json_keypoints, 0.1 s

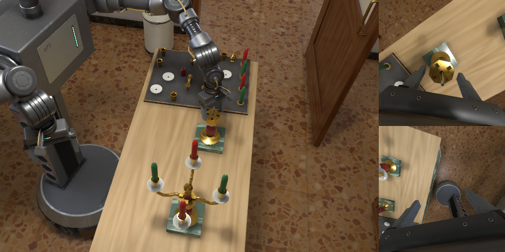R 360 -360 1240, 0 0 -100, -72 -70 0, 110. L 671 173 1013, 12 -7 -99, -51 -86 0, 76. Base. Camera 951 -783 2200, -23 57 -79, 91 41 4
{"right": {"points": [360.5, -359.8, 1359.8, 407.1, -314.7, 1239.7, 313.8, -405.2, 1239.8]}, "left": {"points": [656.2, 181.8, 1131.9, 646.7, 131.8, 1013.1, 695.4, 214.6, 1013.2]}, "base": [0.0, 0.0, 0.000]}

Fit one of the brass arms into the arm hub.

{"right": {"points": [360.0, -359.5, 1359.9, 406.8, -314.3, 1239.9, 313.6, -404.9, 1239.8]}, "left": {"points": [642.2, 214.1, 1149.1, 639.9, 183.1, 1029.9, 670.4, 230.1, 1030.2]}}
